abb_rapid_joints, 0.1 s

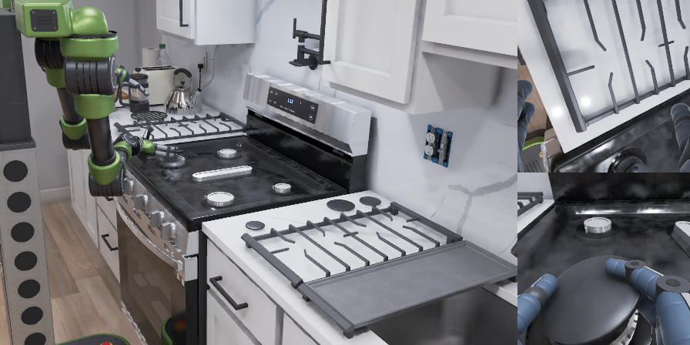R joints -66 16 81 -49 -32 147, 494 290 35, 97 0 -26, 2 -100 8, 48, tips 0 -54 145, 12 10 146, -12 13 147. L joints 64 21 121 59 -100 124, 421 600 181, 43 15 -89, 86 -37 35, 126, tips 0 75 145, 12 -74 147, -12 -74 147. Torso joints 620. Base. Camera -272 -1754 725, 46 82 -34, 88 -48 3
T_ROB_R: MoveAbsJ [-65.7,15.6,81.0,-49.2,-32.1,147.4], vmax, fine, tool0;
T_ROB_R: g_MoveTo 48.0;
T_ROB_R: Set_thumb [0.0,-53.8,145.3];
T_ROB_R: Set_index [11.5,9.6,146.0];
T_ROB_R: Set_middle [-11.5,13.0,146.6];
T_ROB_L: MoveAbsJ [63.6,21.0,120.7,59.0,-100.5,124.2], vmax, fine, tool0;
T_ROB_L: g_MoveTo 126.1;
T_ROB_L: Set_thumb [0.0,75.2,145.4];
T_ROB_L: Set_index [11.5,-74.1,146.5];
T_ROB_L: Set_middle [-11.5,-74.1,146.5];
Set_torso [620.4];
Set_base [0.0,0.0,0.0];

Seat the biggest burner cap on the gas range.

T_ROB_R: MoveAbsJ [-66.1,17.0,77.5,-50.3,-33.4,146.8], vmax, fine, tool0;
T_ROB_R: g_MoveTo 47.4;
T_ROB_R: Set_thumb [0.0,-53.2,145.6];
T_ROB_R: Set_index [11.5,13.5,147.2];
T_ROB_R: Set_middle [-11.5,8.7,145.0];
Set_base [0.1,0.1,0.0];
